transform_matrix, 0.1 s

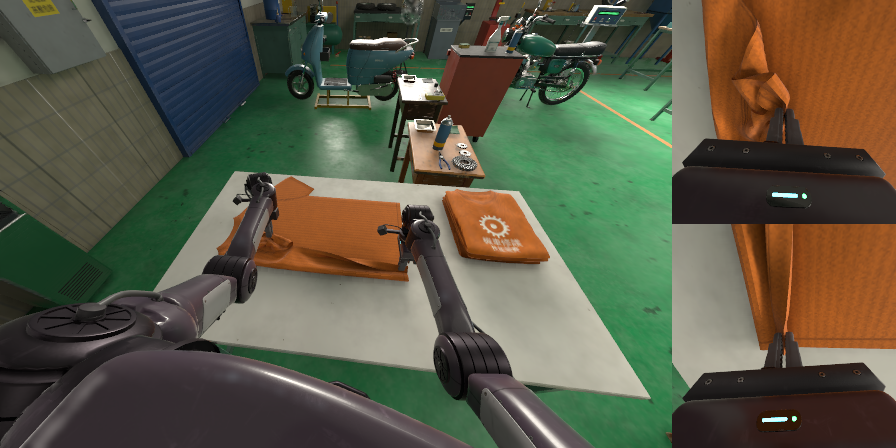R 574 -45 30, -17 -4 -99, 96 23 -17, 4. L 541 449 31, -20 -5 -98, 95 23 -21, 4. Base. Head 20 49. Camera 130 29 696, 61 23 -76, 34 -94 0
right matrix: -0.236 0.957 -0.166 0.574 0.972 0.232 -0.042 -0.045 -0.002 -0.171 -0.985 0.030; gripper: 0.004
left matrix: -0.236 0.951 -0.200 0.541 0.972 0.231 -0.047 0.449 0.001 -0.206 -0.979 0.031; gripper: 0.004
base: 0.000 0.000 0.000
head: 0.352 0.852

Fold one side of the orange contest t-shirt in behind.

right matrix: -0.236 0.961 -0.143 0.573 0.972 0.234 -0.034 -0.045 0.000 -0.147 -0.989 0.029; gripper: 0.000
left matrix: -0.236 0.957 -0.167 0.541 0.972 0.232 -0.045 0.449 -0.004 -0.172 -0.985 0.029; gripper: 0.000
